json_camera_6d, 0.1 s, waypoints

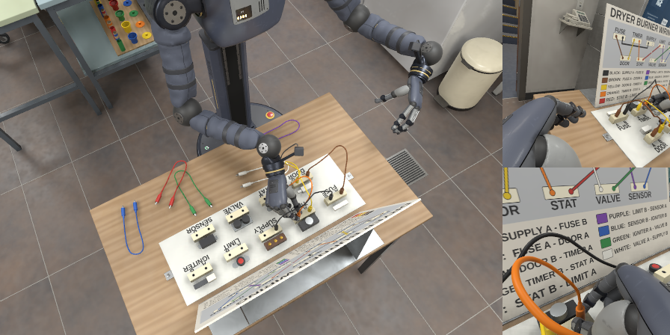R 138 141 1150, 58 65 49, -36 74 -56, 0, tips 18 37 124, 17 58 125, 7 45 62, -10 43 56, -22 41 51. L 421 -167 1183, -74 53 43, -27 -80 53, 96, tips 15 12 123, 21 -106 124, 4 -106 125, -13 -107 122, -28 -104 102. Camera 1131, -4 -46 -89
{"right": {"position": [0.138, 0.141, 1.150], "rotation": [0.727, -0.152, -0.669, -0.362, 0.743, -0.563], "gripper": 0.000, "thumb": [0.018, 0.037, 0.124], "index": [0.017, 0.058, 0.125], "middle": [0.007, 0.045, 0.062], "ring": [-0.010, 0.043, 0.056], "little": [-0.022, 0.041, 0.051]}, "left": {"position": [0.421, -0.167, 1.183], "rotation": [-0.622, -0.277, -0.732, -0.267, -0.804, 0.531], "gripper": 0.096, "thumb": [0.015, 0.012, 0.123], "index": [0.021, -0.106, 0.124], "middle": [0.004, -0.106, 0.125], "ring": [-0.013, -0.107, 0.122], "little": [-0.028, -0.104, 0.102]}}

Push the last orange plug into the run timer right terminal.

{"right": {"position": [0.139, 0.142, 1.148], "rotation": [0.732, -0.143, -0.666, -0.363, 0.745, -0.559], "gripper": 0.000, "thumb": [0.016, 0.050, 0.120], "index": [0.018, 0.044, 0.120], "middle": [0.007, 0.045, 0.063], "ring": [-0.010, 0.043, 0.056], "little": [-0.021, 0.041, 0.052]}, "left": {"position": [0.422, -0.164, 1.182], "rotation": [-0.625, -0.267, -0.734, -0.268, -0.810, 0.522], "gripper": 0.096, "thumb": [0.015, 0.012, 0.123], "index": [0.021, -0.106, 0.124], "middle": [0.004, -0.106, 0.125], "ring": [-0.013, -0.107, 0.122], "little": [-0.028, -0.104, 0.102]}}
